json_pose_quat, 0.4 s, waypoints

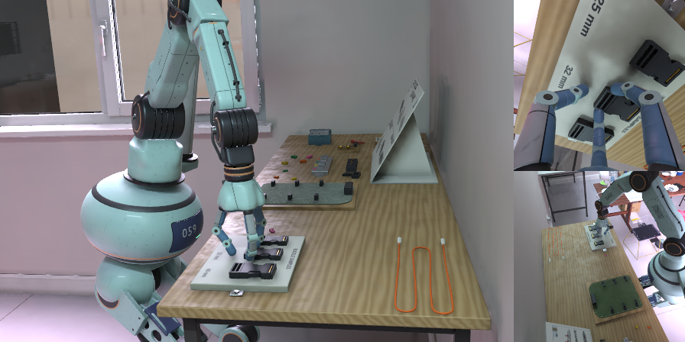R 371 -284 30, 1 1 -100, 95 31 2, 40, tips 0 -27 147, 25 14 147, -25 14 147. Base. Camera 990 -1335 482, -47 85 -23, 88 47 -5
{"arm": {"position": [0.371, -0.284, 0.030], "rotation": [0.003, 0.589, 0.808, 0.008], "gripper": 0.040, "thumb": [0.000, -0.027, 0.147], "index": [0.025, 0.014, 0.147], "middle": [-0.025, 0.014, 0.147]}, "base": [0.000, 0.000, 0.000]}

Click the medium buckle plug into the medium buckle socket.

{"arm": {"position": [0.375, -0.283, 0.029], "rotation": [0.004, 0.588, 0.809, 0.008], "gripper": 0.024, "index": [-0.009, 0.008, 0.130], "middle": [0.008, 0.010, 0.131]}}
